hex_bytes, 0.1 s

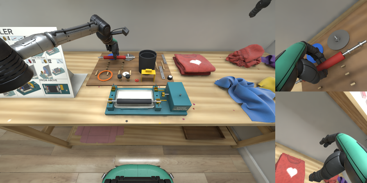R 326 21 370, 9 86 50, 15 -50 85, 86, tips 15 -4 125, 24 97 126, 6 97 126, -10 40 66, -21 39 59. L -142 307 564, -1 100 0, 1 0 -100, 18, tips 15 -30 124, 24 -62 126, 7 -63 125, -10 -40 58, -21 -40 53. Base. Head 0 34. Camera 374, 0 76 65, 100 0 0

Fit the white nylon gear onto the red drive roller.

800800800800800800199800800800800800800800800800800800800800800800800800800800800800F818008008008008008008008008008027F27F17F87EE7F2800800800800800
